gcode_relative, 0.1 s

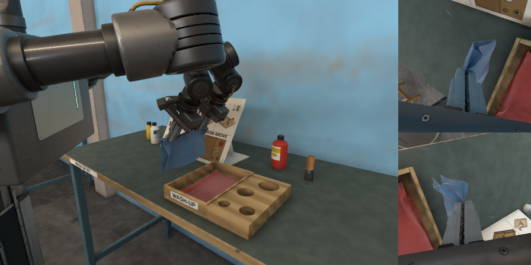R 377 161 185, -40 38 -83, -62 56 55, 3. L 472 264 187, -40 37 -83, 61 -56 -55, 2. Base. Camera 437 -580 401, 3 96 -27, 100 -4 -2

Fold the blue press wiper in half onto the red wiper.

T1 G91 G1 X0.0 Y0.0 Z0.0 A0.0 B0.0 C0.0 S3.0
T2 G91 G1 X0.0 Y0.0 Z0.0 A0.0 B0.0 C0.0 S2.6
